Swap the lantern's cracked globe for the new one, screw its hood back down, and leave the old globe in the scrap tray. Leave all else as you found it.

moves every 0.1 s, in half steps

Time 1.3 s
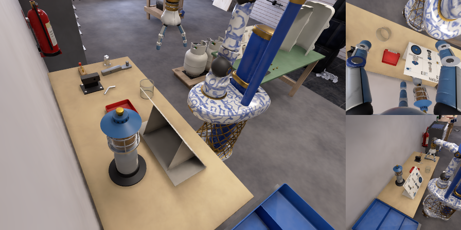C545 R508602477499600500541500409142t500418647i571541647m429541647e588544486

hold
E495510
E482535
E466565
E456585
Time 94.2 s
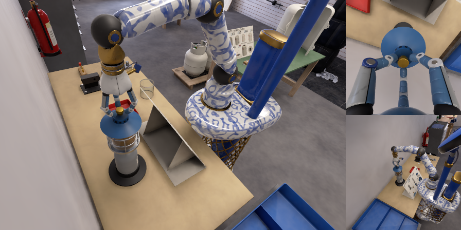C545 R469609361500600501541501409029t500478647i520512647m480512647e533540410

Rt500505500i495497500
Rt500505500i495497500m504498500
R500500500t500500499i499499500m504498500
Rt500502499i497498498m502499499
Rt500505498i493496496m506497497
Rt500507498i491495496m507496496
Rt500505498i493496497m505497497
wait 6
Rt500505498m506497498
Ri493496497
hold
Rt500506498m506496497
Ri492495496
Rm507496497
R500500500500498500500
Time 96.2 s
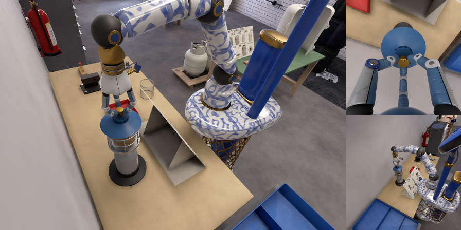C545 R469609361500600501541501409022t500481647i516510647m483509646e533540410

R500500500500486500500
R500500500500476500500
R500500500500470500500
R500500500500468500500
R500500500500468500500
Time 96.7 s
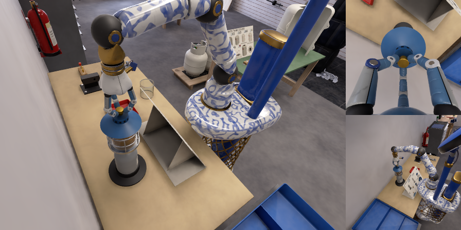C545 R469609361500600501559501420022t500481647i516510647m483509646e532540411

R500500500500470500500t500505498i494496497m506498498
R500500500500470500500
R500500500500470500500
R500500500498468499500
R500500500498468499500
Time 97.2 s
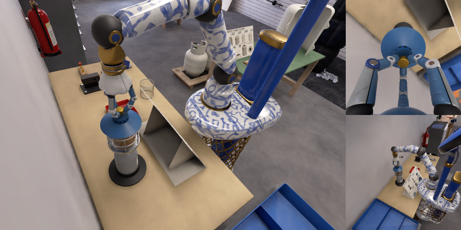C545 R469609361500600500580500440022t500481647i516510647m483509646e532540412

R500500500500470500500
R500500500500470500500
R500500500500470500500
R500500500500468500500
R500500500501468498500
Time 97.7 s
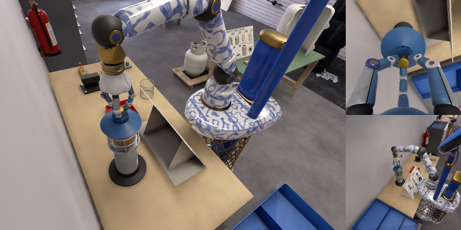C545 R469609361500600500593500463022t500481647i516510647m483509646e531541413

R500500500501470498500
R500500500500470500500
R500500500500472500500i495495497
R500500500500482500500
hold
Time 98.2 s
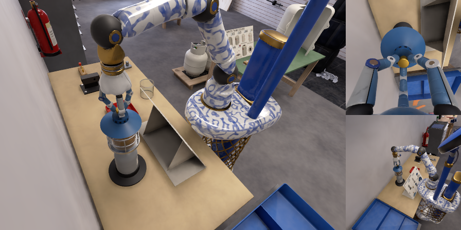C545 R469609361500600500599500490022t500481646i516510647m483510647e530541413

hold
R500500500500496500500
R500500500500468500500
R500500500500438500500
R500500500500426500500
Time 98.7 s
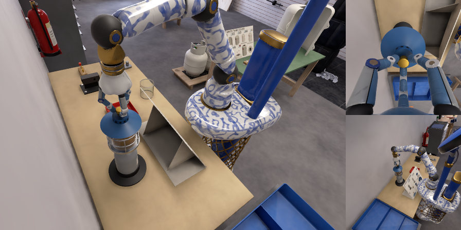C545 R469609361500600500599500514022t500481646i516510647m483510646e529541414

R500500500500430500500i493494497m507497497
R500500500498436499500t500506497i492494496m508496496
R500500500499438498500
R500500500501446498500
R500500500500470500500
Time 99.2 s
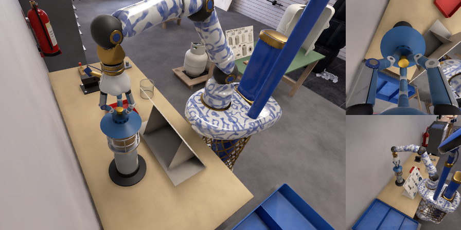C545 R469609360501600501574499567022t500481646i517509647m484509646e525543418

hold
hold
R500500500500500500500t500505498i493495497m507497497
hold
hold
